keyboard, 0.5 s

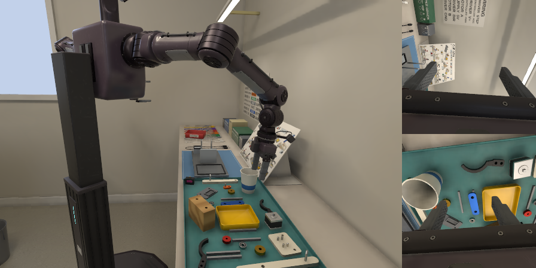R 220 346 765, -13 99 0, 7 1 -100, 77. L -334 108 1445, 100 0 4, 0 -100 0, 110. Base. Camera 1349, 0 26 97, 100 -2 0

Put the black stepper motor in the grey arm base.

R> d22 f50 s98 q6 l6 x21
